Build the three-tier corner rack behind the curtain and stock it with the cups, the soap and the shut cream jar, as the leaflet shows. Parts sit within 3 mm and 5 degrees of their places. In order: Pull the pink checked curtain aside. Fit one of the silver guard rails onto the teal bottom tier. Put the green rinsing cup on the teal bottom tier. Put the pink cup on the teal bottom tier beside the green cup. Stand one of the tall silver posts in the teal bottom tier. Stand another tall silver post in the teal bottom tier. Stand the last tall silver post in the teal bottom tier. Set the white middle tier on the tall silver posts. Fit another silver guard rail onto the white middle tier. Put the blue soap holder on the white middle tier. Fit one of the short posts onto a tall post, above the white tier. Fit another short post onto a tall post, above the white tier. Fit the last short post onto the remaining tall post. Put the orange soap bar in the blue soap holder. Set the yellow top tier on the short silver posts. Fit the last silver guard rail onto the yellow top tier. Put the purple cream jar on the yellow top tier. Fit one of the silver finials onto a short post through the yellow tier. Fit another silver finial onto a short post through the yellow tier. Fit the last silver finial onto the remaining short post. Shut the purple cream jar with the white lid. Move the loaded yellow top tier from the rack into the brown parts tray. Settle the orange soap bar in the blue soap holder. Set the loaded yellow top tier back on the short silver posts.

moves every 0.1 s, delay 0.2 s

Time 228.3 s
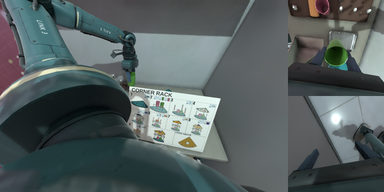C545 R559734156503600498406503535110e545605154 L482587375499600500531500595056e429500333 E552546

L500500500500500500497
L500500500500500500497
L500500500500500500497e493509501
L500500500500500500497e486521503
L500500500500500500497e484528503
L500500500500500500497e486529502
L500500500500500500497e488528502
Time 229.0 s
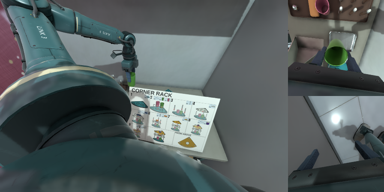C545 R559735156503600498406503535110e546606155 L482587375499600500531500595056e426505334 E552546

L500500500500500500497e491526502
L500500500500500500497e493523502
L500500500500500500497e495521502
L501500500500500500497e496518501
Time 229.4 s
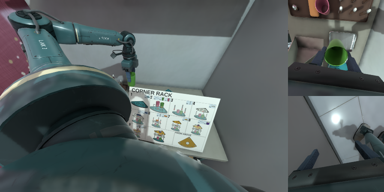C545 R559734156503600498406503535110e546605155 L482587375499600500531500595056e421516335 E552546

L500501500500500500497e497516501
Le498514501
Le499512501
L500500500500500501497
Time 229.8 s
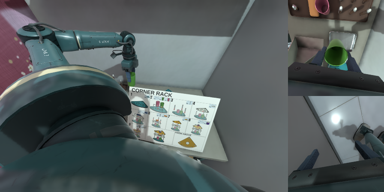C545 R559735156503600498406503535110e546605155 L482587375500600500531500595056e419524335 E552546

Le499510501
hold
Le499509501
hold
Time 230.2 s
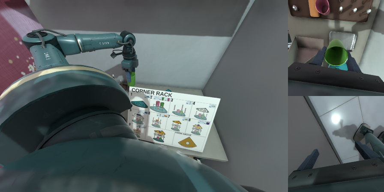C545 R559734156503600498406503534110e546605154 L482587375499600500531500595056e418528336 E552546

hold
hold
hold
L501500500
L504502500
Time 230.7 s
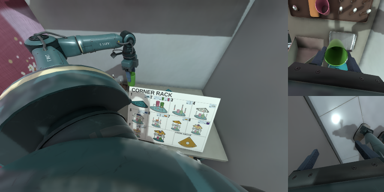C545 R559734156503600498406503535110e545605154 L482587375499600500531500595056e418530336 E552546

L510505500
L519510500
L528513500
L537516500500499499500e525514518
